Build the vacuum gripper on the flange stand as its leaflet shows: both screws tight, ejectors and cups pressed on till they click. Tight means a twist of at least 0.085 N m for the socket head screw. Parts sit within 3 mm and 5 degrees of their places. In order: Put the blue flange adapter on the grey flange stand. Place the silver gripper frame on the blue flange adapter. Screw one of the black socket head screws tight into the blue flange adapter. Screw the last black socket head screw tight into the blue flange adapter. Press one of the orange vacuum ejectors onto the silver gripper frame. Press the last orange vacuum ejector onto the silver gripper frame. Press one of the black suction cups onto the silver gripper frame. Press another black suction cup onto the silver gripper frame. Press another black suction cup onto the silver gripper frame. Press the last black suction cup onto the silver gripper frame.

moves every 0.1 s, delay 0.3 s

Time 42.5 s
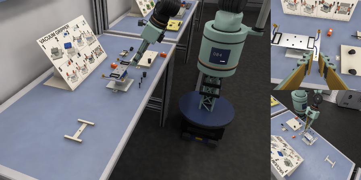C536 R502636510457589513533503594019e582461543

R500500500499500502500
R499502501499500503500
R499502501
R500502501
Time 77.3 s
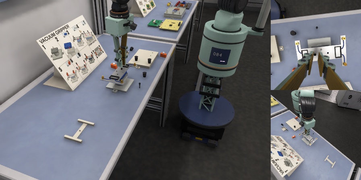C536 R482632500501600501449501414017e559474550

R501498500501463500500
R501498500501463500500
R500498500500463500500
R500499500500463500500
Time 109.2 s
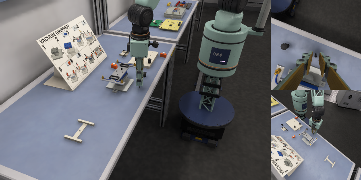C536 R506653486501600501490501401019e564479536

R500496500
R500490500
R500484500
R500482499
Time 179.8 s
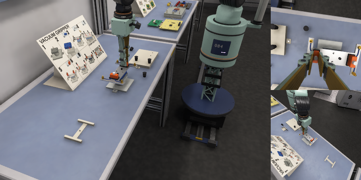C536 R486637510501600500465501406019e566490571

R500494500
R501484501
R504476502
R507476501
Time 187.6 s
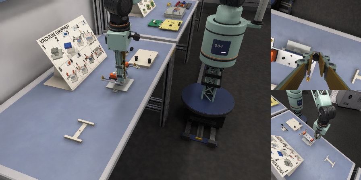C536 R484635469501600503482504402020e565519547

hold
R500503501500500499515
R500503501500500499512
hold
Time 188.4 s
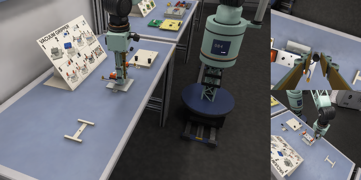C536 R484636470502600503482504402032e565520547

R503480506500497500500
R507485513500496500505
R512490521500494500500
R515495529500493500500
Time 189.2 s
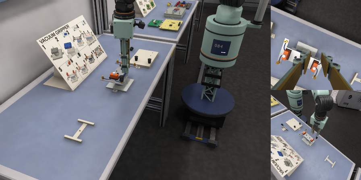C536 R490626480501600503493503400037e570503554

R522505548501491499500
R524507551501491499500
R525510550501491499500
R524513551502491498500
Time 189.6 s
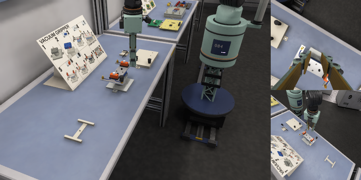C536 R498628499500600502506502400037e575486565

R523513551502491498500
R523514550502490499500
R523516550502490499500
R522519545502490498500
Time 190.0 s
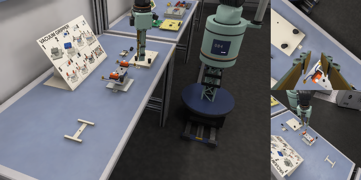C536 R509633521499600501520501402037e580473576

R520520539501491498500
R515519527501493499500
R508519514502495499500
R502514504502497499500
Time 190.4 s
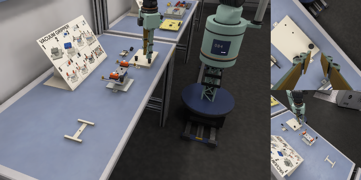C536 R519640542499600501535501406037e582466586

R500507500
R500500500
hold
hold
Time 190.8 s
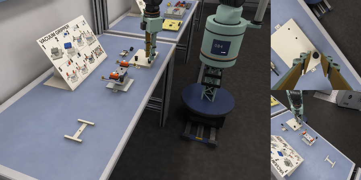C536 R523647548500600501541501409037e579467587

R500507499
R499514499
R499516499501500500500
R500512499
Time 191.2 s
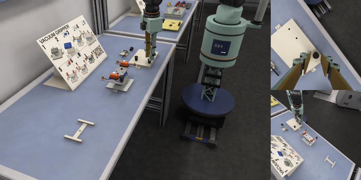C536 R523647548500600502541502409037e579467587

R501507499
R501503500
hold
hold
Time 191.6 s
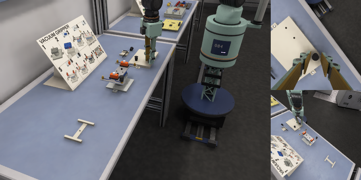C536 R522654547500600503541502409037e576471584

hold
R500500500500500500463
hold
hold
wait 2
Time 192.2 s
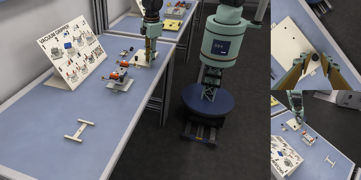C536 R523654547500600503541502409037e576471584

hold
R500496501
R500489501
R500483501
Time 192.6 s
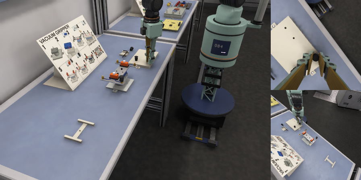C536 R523654547500600503541502409020e576471584

R499481500
R499486499
hold
R500499500
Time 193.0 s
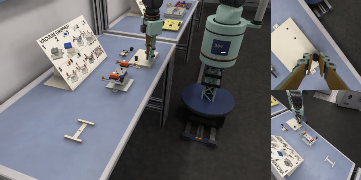C536 R523650547500600502541502409020e578469585

hold
hold
hold
R495495491500499499500
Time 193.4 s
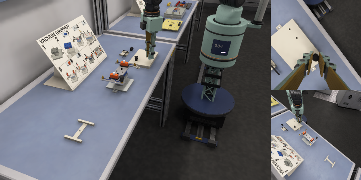C536 R522646547500600503541502409020e580467586

R489488482499498499500
R482482472499496499500
R478479465499495499500
R476476460499495499500
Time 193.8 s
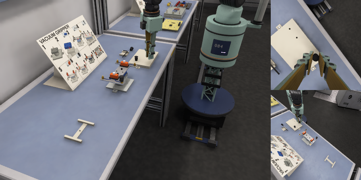C536 R522645546500600502542502409020e580467586

R476476457498495499500
R474478458498495499500
R473483460498494499500
R477493467497495499500
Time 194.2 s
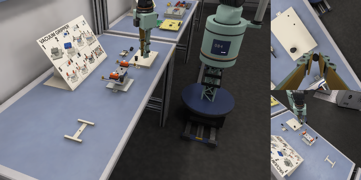C536 R512636532503600502548501412020e579470582

R483502474497496500500
R491511485
R498516494498499501500
R500512499
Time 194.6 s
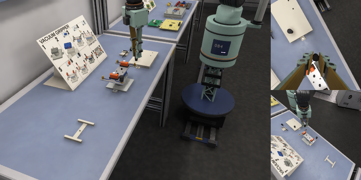C536 R501628515505600502554499416020e574478575

hold
hold
hold
R501501501
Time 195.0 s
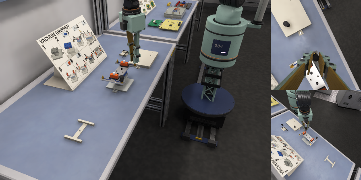C536 R499633511505600500557497418020e572483573

R502501501
R501502500
R501503499
R500506499
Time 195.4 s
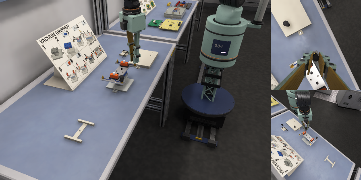C536 R499633511505600499557497418020e572482573

R500507500
R500508500
R501507500
R501505500500500501500
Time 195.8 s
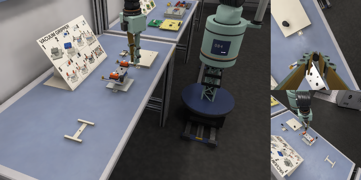C536 R499634511505600500556497418020e572483573

hold
R501503500
R501501500
R501500499
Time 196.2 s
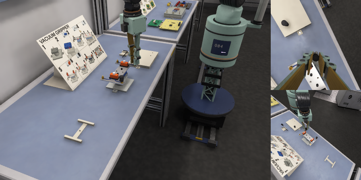C536 R499636511504600499557497418020e572483573

hold
hold
R501500500500500500515
R501500500500500500512
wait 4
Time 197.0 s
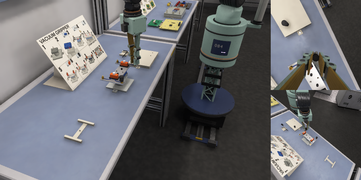C536 R499636511504600499556497418022e572483573

R500494500
R500483500
R500475503500501500500
R499474506501503500500
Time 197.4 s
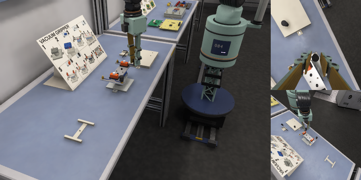C536 R500635511504600499557497418032e572483572

R499484518501506500505
R500496534501509500500
R502507547501511500500
R502514553501513501500
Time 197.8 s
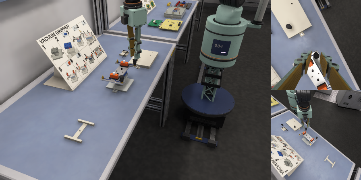C536 R499626513503600499554498416032e575478575

R503518554502513501500
R504521552502512501500
R504526547503512500500
R503530542503512501500
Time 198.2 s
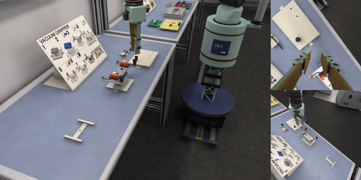C536 R501629534502600499538499407037e575471585

R502531530502510501500
R502526515502506500500
R500517504502503500500
R500508500
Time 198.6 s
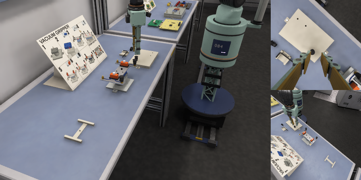C536 R502641554501600500520500402037e572470593

hold
hold
hold
R499506499
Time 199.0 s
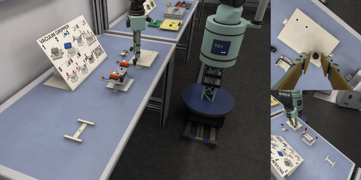C536 R503647556501600502516501401037e569473593

R498513499
R497515500
R498512501
R499507501
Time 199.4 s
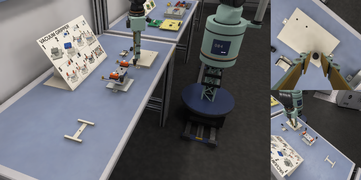C536 R503649556501600502516502401038e568473593

R500504500
hold
R500500500500500501463
hold
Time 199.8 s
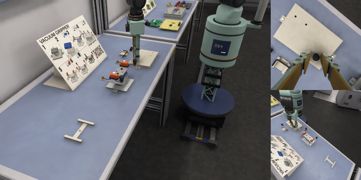C536 R502654556501600502516502401037e565477591

R500499500500500500500
hold
R500500500
hold
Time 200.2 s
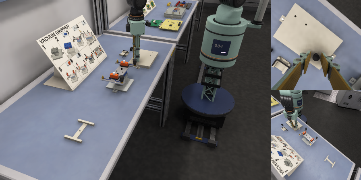C536 R502654556500600502516502401032e565477591

R500499500
R499493500
R499486500
R500481500
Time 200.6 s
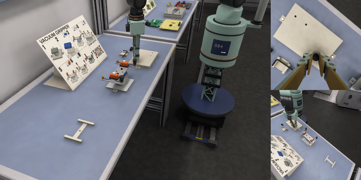C536 R502654556501600502516502401020e565477591

R500482500
R500489500
R500497500
hold
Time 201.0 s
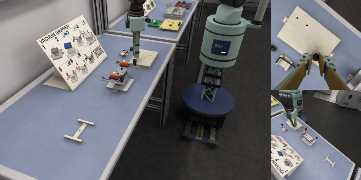C536 R502647556500600502516502401020e568474593

hold
R494496491500501500500
R488490481501502500500
R480483472501504500500
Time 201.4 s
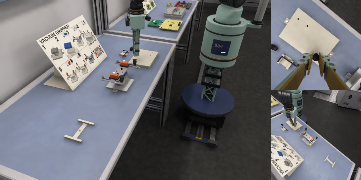C536 R502646556501600502516502401020e569472593

R474478465501504500500
R470475459501504500500
R469476456500505501500
R469478457500505501500
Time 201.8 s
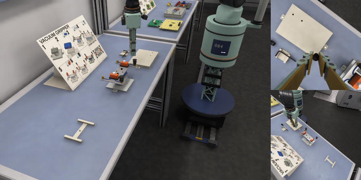C536 R495640547501600503512503401020e569474590

R471481460499505501500
R476491466499504502500
R481500474499503502500
R488509485499502502500
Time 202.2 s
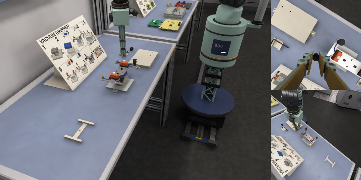C536 R482629529503600506505505400020e565483582

R495515494499501501500
R499511499
hold
hold
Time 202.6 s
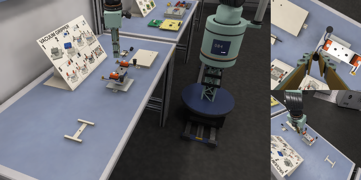C536 R474630520502600506500506400020e561492575

hold
R501501501
R502501503500500501500
R501502503
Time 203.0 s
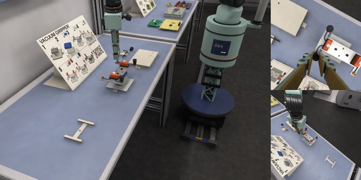C536 R474632520502600505500505400020e560493575

R501503502
R500504500
R500504499
R500506499
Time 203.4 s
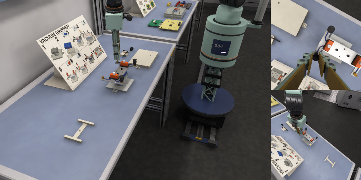C536 R475632521500600505500505400020e561492576

R501507500
R501507500
R501506500
R501506500
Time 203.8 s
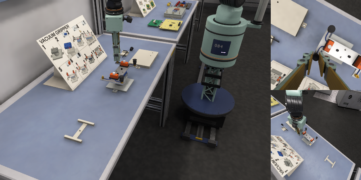C536 R475635521501600505500505400020e560493575

hold
R501504500
R500502500
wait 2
R501502500500500500514
R501502500500500500512
hold
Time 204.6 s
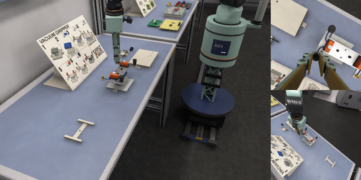C536 R475635521501600505500505400020e560493575

hold
hold
R500499500
R499494500
R499484501
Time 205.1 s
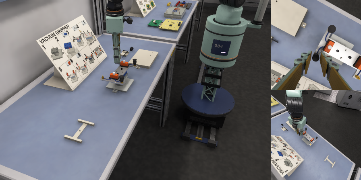C536 R475636521501600505500505400032e560493575

R500478503499504500500
R501480507497509501500
R502486516495515501505
R505493528492521501500
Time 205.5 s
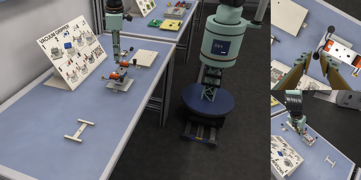C536 R475631521500600505499505400032e561492576

R508499540490525501500
R511503549490527500500
R512505554490528499500
R512508557489528497500
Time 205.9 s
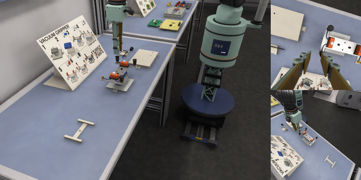C536 R477627530498600496473495404037e565482584

R512509557489527496500
R512510556489526495500
R512511553489525494500
R513512552490525494500
